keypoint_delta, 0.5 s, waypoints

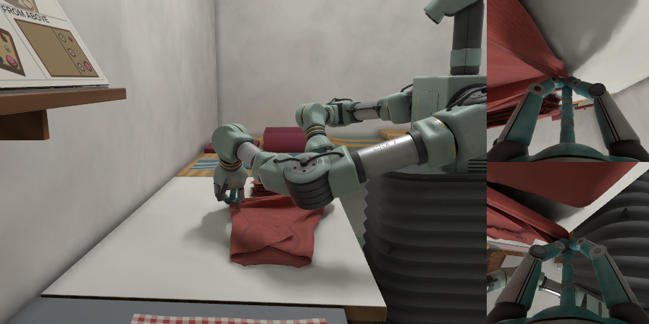R 236 293 1138, 13 75 -65, 97 -24 -10, 0, tips 0 -6 148, 7 5 148, -8 4 148. L -43 341 1161, -4 82 58, -97 11 -22, 1, tips 0 6 148, 8 -7 149, -8 -6 148. Base. Camera 368, 0 20 98, 100 2 0

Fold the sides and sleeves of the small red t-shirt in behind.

R500499499470509504530494497t500525483i470481474m529483476 L499492496467504494535496509t500520497i514494498m486494498 B500500500
